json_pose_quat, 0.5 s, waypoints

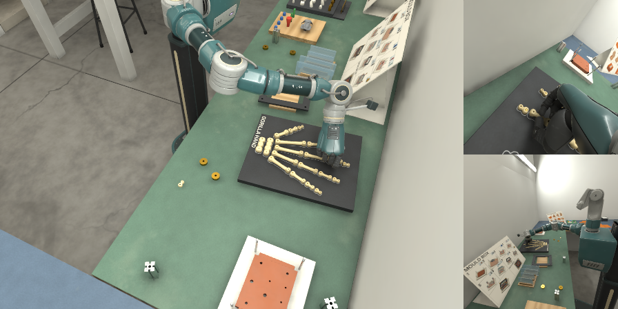R 719 -199 26, 13 3 -99, 43 -90 3, 0, tips 19 36 106, 19 53 108, 7 45 63, -10 43 56, -22 42 51. Base. Camera 845 -866 877, -38 47 -80, 79 62 -1
{"arm": {"position": [0.719, -0.199, 0.026], "rotation": [0.000, -0.973, -0.221, -0.068], "gripper": 0.000, "thumb": [0.019, 0.036, 0.106], "index": [0.019, 0.053, 0.108], "middle": [0.007, 0.045, 0.063], "ring": [-0.010, 0.043, 0.056], "little": [-0.022, 0.042, 0.051]}, "base": [0.000, 0.000, 0.000]}

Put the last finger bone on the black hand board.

{"arm": {"position": [0.719, -0.199, 0.023], "rotation": [0.002, -0.973, -0.221, -0.070], "thumb": [0.018, 0.042, 0.103], "index": [0.020, 0.047, 0.105], "ring": [-0.011, 0.042, 0.056], "little": [-0.021, 0.041, 0.051]}}
